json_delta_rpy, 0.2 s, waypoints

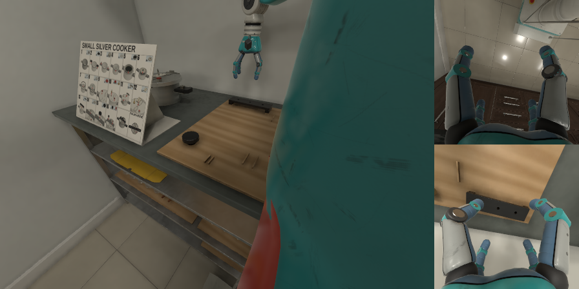R 338 -701 156, 0 0 -100, 86 -52 0, 98, tips 0 -56 123, 56 0 123, 0 56 124, -55 0 123. L 301 298 150, 0 0 -100, -50 -87 0, 126, tips 0 73 123, 73 0 123, 0 -73 123, -73 0 123. Base. Head -60 38. Camera 119 -75 294, 39 -68 -62, -87 -50 0

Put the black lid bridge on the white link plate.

{"right": {"position": {"x": -2.4, "y": -2.9, "z": -4.7}, "rotation": {"roll": 0.0, "pitch": 0.0, "yaw": -9.0}, "thumb": {"thumb_x": 0.0, "thumb_y": -0.2, "thumb_z": 0.0}, "index": {"index_x": 0.4, "index_y": 0.0, "index_z": 0.8}, "middle": {"middle_x": 0.0, "middle_y": 0.4, "middle_z": 0.0}, "ring": {"ring_x": -0.8, "ring_y": 0.0, "ring_z": 0.1}}, "left": {"position": {"x": 0.6, "y": 0.0, "z": 0.7}}, "base": {"forward": -0.2, "left": 0.1, "turn_left": -0.1}, "head": {"pan": 0.2, "tilt": 0.0}}
